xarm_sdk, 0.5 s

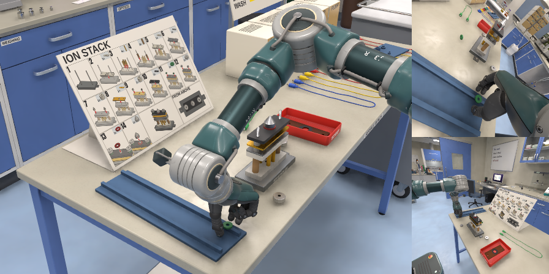R 442 -134 24, 0 -2 -100, -22 -97 2, 34, tips 15 22 125, 24 70 126, 6 71 125, -10 40 66, -21 39 59. Base. Camera 167 528 636, 38 -78 -50, -90 -44 0
arm.set_servo_cartesian([441.8, -133.6, 24.2, 178.6, -0.2, -12.9])
arm.set_gripper_position(298)
arm.move_thumb(15.0, 21.9, 125.1)
arm.move_index(23.7, 70.2, 125.5)
arm.move_middle(6.1, 70.7, 125.1)
arm.move_ring(-9.8, 40.4, 65.9)
arm.move_little(-21.2, 39.1, 59.4)
base.move(0.0, 0.0, 0.0)

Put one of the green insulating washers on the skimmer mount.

arm.set_servo_cartesian([441.7, -133.6, 24.5, 178.5, -0.3, -12.9])
arm.set_gripper_position(191)
arm.move_thumb(15.2, 28.0, 124.2)
arm.move_index(23.7, 63.0, 125.6)
arm.move_middle(6.1, 64.5, 125.2)
arm.move_ring(-9.8, 40.6, 65.8)
arm.move_little(-21.0, 39.2, 59.5)
